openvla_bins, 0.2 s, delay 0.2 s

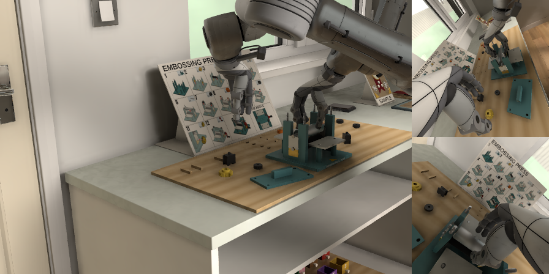R 290 -40 1506, 6 95 31, -71 -18 68, 40, tips 14 23 134, 25 79 136, 7 79 136, -11 79 131. L 87 -60 1312, 4 96 29, -27 29 -92, 62, tips 12 -12 134, 25 -90 136, 7 -90 135, -12 -90 131. Base. Camera 1281, -3 -96 -29

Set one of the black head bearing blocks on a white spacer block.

143 101 138 127 108 122 78 129 133 127 128 126 127 128 127 127 128 125 128 128 128 128 128 128 128 151 128 128 128 128 128 128 128 128 128 128 128 128 128 128 128
